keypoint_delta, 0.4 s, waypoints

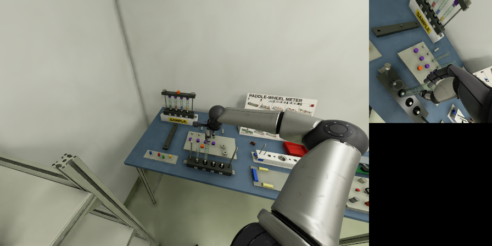R 121 478 429, -5 95 -30, 14 31 94, 15, tips 13 24 105, 21 52 105, 5 52 105, -8 37 47. Base. Head -24 40. Camera 1508, 0 64 77, 100 0 0

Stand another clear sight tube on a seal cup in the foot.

R500505500502503512497494484t500510497i499496499m500493497r500500500 B500500500
